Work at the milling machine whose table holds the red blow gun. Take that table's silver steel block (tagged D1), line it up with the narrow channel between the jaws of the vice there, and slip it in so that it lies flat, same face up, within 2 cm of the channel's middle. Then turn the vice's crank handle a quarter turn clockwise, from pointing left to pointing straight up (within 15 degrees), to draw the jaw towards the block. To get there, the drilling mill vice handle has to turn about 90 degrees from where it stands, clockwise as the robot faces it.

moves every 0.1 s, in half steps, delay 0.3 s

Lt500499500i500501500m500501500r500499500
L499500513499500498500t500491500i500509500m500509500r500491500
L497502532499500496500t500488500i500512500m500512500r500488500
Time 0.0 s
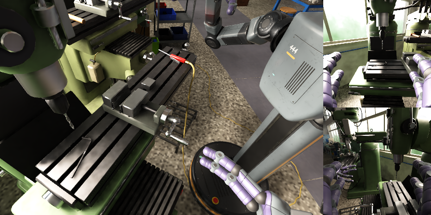C549 R532534389444507418417501556151t522413676i522587676m478587676r478413676e590615501 L523590277410507543544505590151t522588676i522412676m478412676r478588676e657651283

L494504554496500495500t500489500i500511500m500511500r500489500
L492506575495502491500t500493500i500511500m500511500r500489500
L490506590495502489500t500495500i500511500m500511500r500489500
L488506597495502489500t500495500i500511500m500511500r500489500e494494485
L487506601495502489500t500494500i500511500m500511500r500489500e483496484
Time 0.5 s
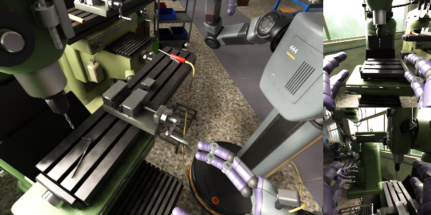C549 R532534389444507418417501556151t522413676i522587676m478587676r478413676e590615501 L521591288411512544544505589127t522573676i522427676m478427676r478573676e659650282

L487508601495502489500t500493500i500510500m500510500r500490500e475494478
L487510601495502489500t500492500i500505500m500505500r500496500e464494475
L489508601494502487500t500491500i500504500m500504500r500497500e450494477
L489508601494502487500t500502500r500498500e436496481
L487510601497502488500t500495500i500515499m500515499r500484499e427496492
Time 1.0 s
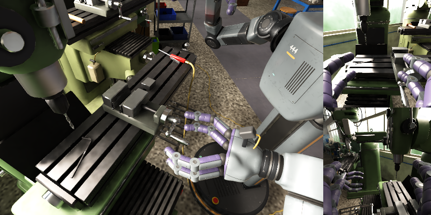C549 R532534389444507418418501557151t522413676i522587676m478587676r478413676e590615501 L517594316413523544546505589101t522563676i522443676m478443676r478558676e654649277

L485512602496504487500t500498500i500501500m500501500r500499500e419500500
L485512602494504487500t500492500i500505500m500505500r500495500e410500511
L485512602494502487500t500498499i500493500m500493500r500507500e408500522
L485512600494502487500t500499500e408500534
L485514600494502487500e411500546
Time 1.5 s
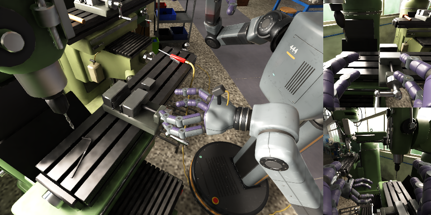C549 R532534389444507418418501557151t522413676i522587676m478587676r478413676e590615501 L514597344417535544548503588088t522557676i522449676m478449676r478551676e633648276

L483516602495502489500e415498553
L483516602495504489500e421496558
L483518601494504487500e422488555
L481520601496502487500e419470536
L481522601496502487500e414456520
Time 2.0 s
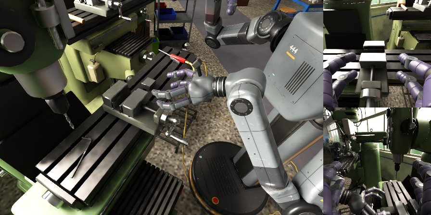C549 R532534389444507418418501557151t522413676i522587676m478587676r478413676e589615501 L509602372422546542549503587092t522556676i522445676m478445676r478555676e610648289

L480524597494504487500e412444511
L477528596494504487500e410434507
L477532594497502488500e416430511
L474538593497502488500e423428516
L472544583e440438521
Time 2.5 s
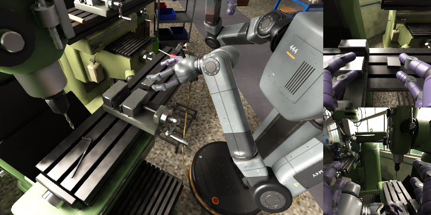C549 R532534389444507418418501557151t522413676i522587676m478587676r478413676e590615501 L504609400429557541550501586092t522556676i522445676m478445676r478555676e586635295

L470546571499502496500e458454520
L475546551e478478519
L480536531
L487524514
L495510504
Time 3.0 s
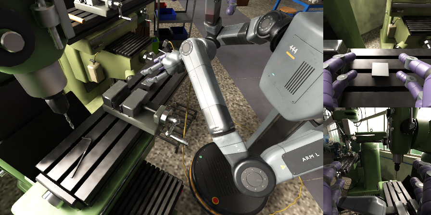C549 R532534389444507418418501557151t522413676i522587676m478587676r478413676e590615501 L496621420432562539551501586092t522556676i522445676m478445676r478555676e572621301

hold
hold
L499502502
L490512509500502500500e491488498
L482526516e486478496
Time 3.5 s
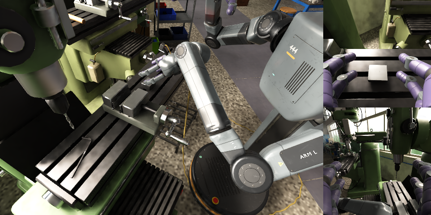C549 R532534389444507418417501556151t522413676i522587676m478587676r478413676e590615501 L494624422433562540551500586092t522556676i522445676m478445676r478555676e572622302

L479544514500502500500e494490500
L485554513
L493550506
L499536502
L500520500
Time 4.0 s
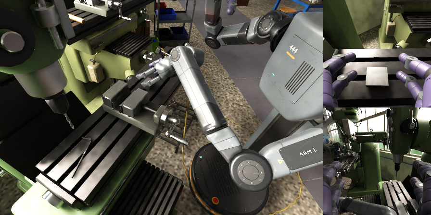C549 R532534389444507418417501556151t522413676i522587676m478587676r478413676e590615501 L490634426433563541552500585092t522556676i522445676m478445676r478555676e570620302

L501506498
hold
hold
L500500500t500496499i500504500m500504500r500496500
L500502500t500489499i500512500m500512500r500488500
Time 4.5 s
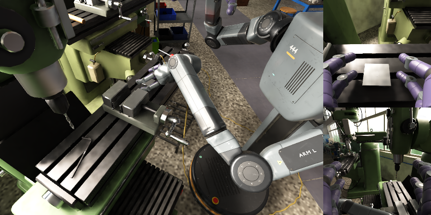C549 R532534389444507418417501556151t522413676i522587676m478587676r478413676e590615501 L490639426433562541552500585092t522556676i522445676m478445676r478555676e572621302

Lt500488500i500512500m500512500r500488500
Lt500488500i500512500m500512500r500488500
Lt500489500i500512500m500512500r500488500
Lt500488500i500512500m500512500r500488500
Lt500489500i500512500m500512500r500488500
Lt500488500i500512500m500499500r500501500
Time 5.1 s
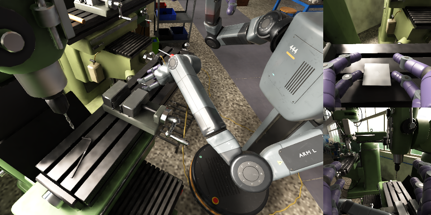C549 R532534389444507418417501556151t522413676i522587676m478587676r478413676e590615501 L490639426433562541552500585060t522539676i522460676m478460676r478540676e572622302

Lt500488500i500512500
Lt500498499i500504499m500509498r500491498
Lt500492496i500515494m500524494r500475494
Lt500484492i500527487m500538487r500461487
Lt500478490i500531484m500545482r500455482
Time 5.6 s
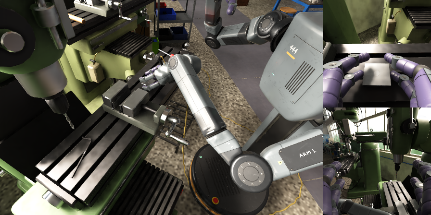C549 R532534389444507418417501556151t522413676i522587676m478587676r478413676e590615501 L490639426433562541552500585026t522522676i522477676m478462676r478538676e572622302

L500498500t500486493i500520489
Lt500492496i500511495
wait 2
Li500511494
hold
L500496500
L500486500
L499470498
L499448496
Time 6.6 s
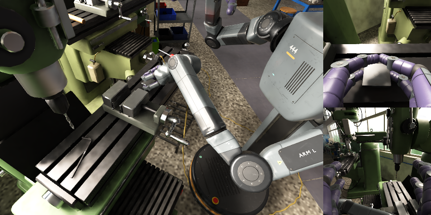C549 R532534389444507418417501556151t522413676i522587676m478587676r478413676e590615501 L490639426433562541552500585000t522510669i522497667m478463676r478536676e572622302

L498432492
L493420483e485476498
L488416472
L480418460500498500500
L473426449
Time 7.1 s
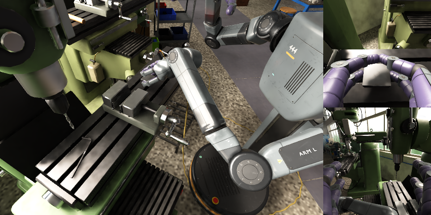C549 R531534389444507418417501556151t522413676i522587676m478587676r478413676e590615501 L489628425433562541552500585000t522510669i522497667m478463676r478536676e569617302

L468438438500498500500
L464450431500496500500e501484466
L460464424e507492465
L457478423500498500500
L457490421
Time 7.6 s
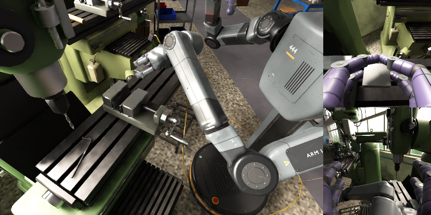C549 R531534389444507418417501556151t522413676i522587676m478587676r478413676e590615501 L482609411433562540551500586000t522510669i522497667m478463676r478536676e566610295

L460500424500498500500
L466512433
L473520449
L485522469500498500500
L494520485
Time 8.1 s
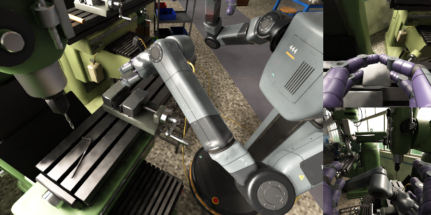C549 R531534389444507418417501556151t522413676i522587676m478587676r478413676e590615501 L470606390432562539549500587000t522510669i522497667m478463676r478536676e570609284

hold
L502498499
hold
hold
hold
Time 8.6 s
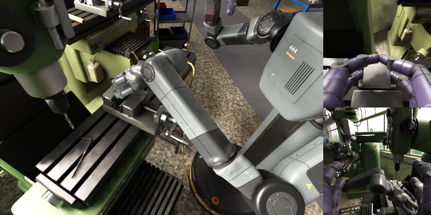C549 R531534389444507418417501556151t522413676i522587676m478587676r478413676e590615501 L466612384432562538549500587000t522510669i522497667m478463676r478536676e572611281

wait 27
L504496499
L504498501
L507502502
L507504502
L504506501
L502508499
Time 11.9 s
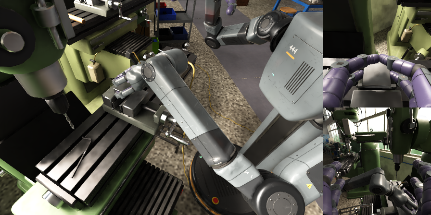C549 R531534389444507418417501556151t522413676i522587676m478587676r478413676e590615501 L467612385432562538549500587000t522510669i522497667m478463676r478536676e572611281

L501508498500502500500
L501506498
L502506499500500500500e505510503
L504506499
L504506501
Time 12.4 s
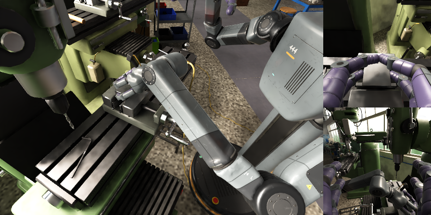C549 R531534389444507418417501556151t522413676i522587676m478587676r478413676e590615501 L467615385432562539549500587000t522510669i522497667m478463676r478536676e573612281

L502506499
L502508499
L502506499
L502506499
hold
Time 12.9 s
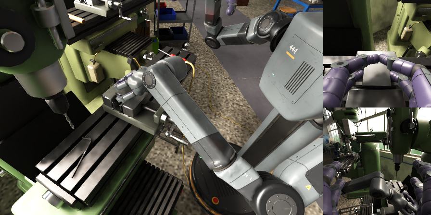C549 R531534389444507418417501556151t522413676i522587676m478587676r478413676e590615501 L467618385432562539549500587000t522510669i522497667m478463676r478536676e574614281

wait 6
Lt500493497i500509495m500543484r500457483
Lt500506501i500494502m500528491r500473491
Lt500526506i500470509m500503499r500498499
Lt500531507i500457509m500489500r500512500
Lt500529504i500463506m500487500r500513500
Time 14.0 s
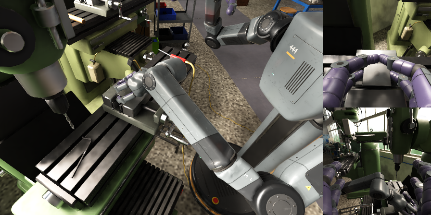C549 R532534389444507418417501556151t522413676i522587676m478587676r478413676e590615501 L467619385432562539549500587000t522511670i522496667m478463676r478536676e575614281

Lm500487500r500513500
Lm500495500r500505500
Lr500501500
Lt500501500m500501500r500499500
hold
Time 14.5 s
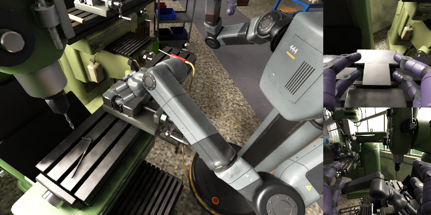C549 R532534389444507418417501556151t522413676i522587676m478587676r478413676e590615501 L467619385432562539549500587075t522547676i522453676m478450676r478549676e575614281

Lm500501500
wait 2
L504484499
L507464494
L518446482503500497500
L533440470506502492500
L545450454514506484500
L553468439520508476500e532510458
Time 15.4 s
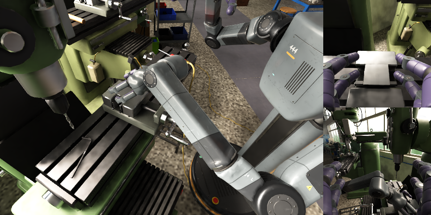C549 R532534389444507418417501556151t522413676i522587676m478587676r478413676e590615501 L468614384432562539549499587077t522548676i522452676m478451676r478549676e574612279

L554484428523508471500e542520457
L552494427523508471500
L552500427523508471500
L552506427525508470500
L550510426525508470500
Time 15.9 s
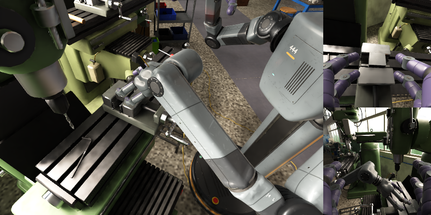C549 R532534389444507418417501556151t522413676i522587676m478587676r478413676e589615501 L482604369447566553551476582077t522549676i522452676m478451676r478549676e583614268

L549514424523510471500
L549516424523510471500e552522477
L547520424523508471500
L545524425523508471500
L545526425523510471500
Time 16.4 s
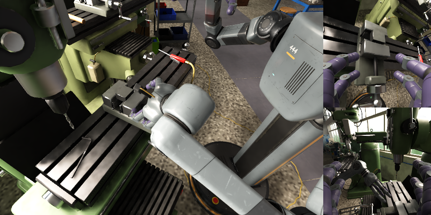C549 R532534389444507418417501556151t522413676i522587676m478587676r478413676e590615501 L497606349469564570546446570077t522549676i522452676m478451676r478549676e599619258

L546532427525510470500
L547538431525508470500
L546552443521508473500
L543564463518508476500
L532568503510506485500
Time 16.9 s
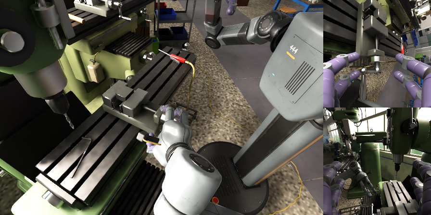C549 R532534389444507418417501556151t522413676i522587676m478587676r478413676e590615501 L511613329490551585533421551077t522549676i522452676m478451676r478549676e613624253

L517562539e518530520
L508546550e508526521
L503526539
L501510518
L502502506
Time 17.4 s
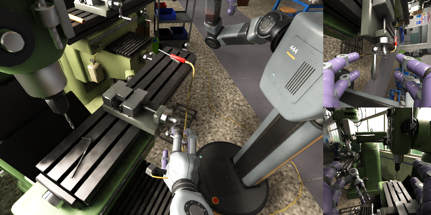C549 R532534388444507418417501556151t522413676i522587676m478587676r478413676e589615501 L520628328500542591523412541077t522549676i522452676m478451676r478549676e620631256

hold
L500500500
Lm500510500r500490500
Lm500509502r500491502
Lm500516498r500484498
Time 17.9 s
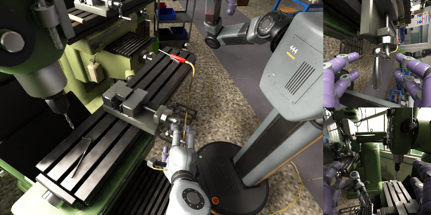C549 R532534388444507418417501556151t522413676i522587676m478587676r478413676e589615501 L520631332501543590523412541077t522549676i522452676m478451676r478549676e620631257

Lm500516497r500484497
Lm500516497r500484497
Lm500515496r500485496
Lm500515495r500485495
Lm500515495r500485495
